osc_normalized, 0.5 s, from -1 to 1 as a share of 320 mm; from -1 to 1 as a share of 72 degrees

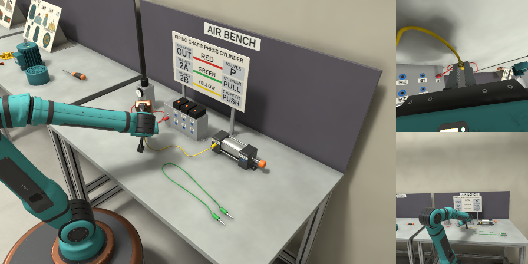R 437 94 55, 30 68 -67, -91 42 1, 13. Camera -26 -980 893, 46 66 -59, 83 -56 1

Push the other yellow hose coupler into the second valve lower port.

[0.127, -0.140, 0.002, 0.000, -0.002, -0.493, 1.00]
